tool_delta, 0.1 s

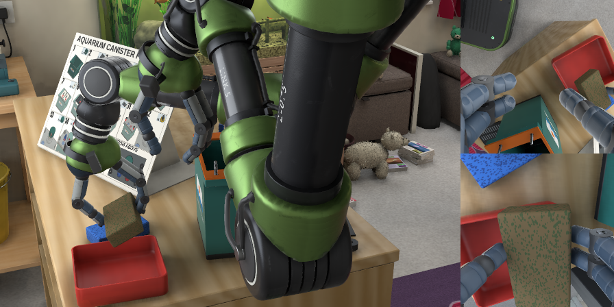R -201 563 1042, 29 96 6, 93 -29 22, 53, tips 0 -35 145, 12 36 147, -12 36 147. L -87 382 892, 0 100 0, -93 0 36, 40, tips 0 30 146, 12 -28 146, -12 -28 147. Base. Camera 672, -1 40 92, 100 2 0

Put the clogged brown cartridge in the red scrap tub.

R485494507498500496485t500521495i500481496m500482496 L500500500500500500501t500500500i500499500m500499500 B500500500
